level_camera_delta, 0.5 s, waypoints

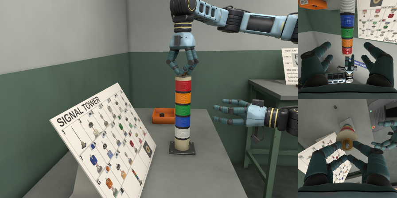R 115 97 745, 0 100 0, 86 0 -51, 22, tips 18 -19 130, 19 19 131, -19 6 126, -19 -6 126. L 241 219 676, -81 0 58, -58 0 -81, 76, tips 19 46 131, 19 -46 131, -19 -46 131, -19 46 131. Base. Camera 407, 0 25 97, 100 2 0

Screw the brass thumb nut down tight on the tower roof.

R492500522500653500485t500513495i500481492m500497498r500503498 L500500500500500500501t500501500i500500500m500500500r500500500 B500500500
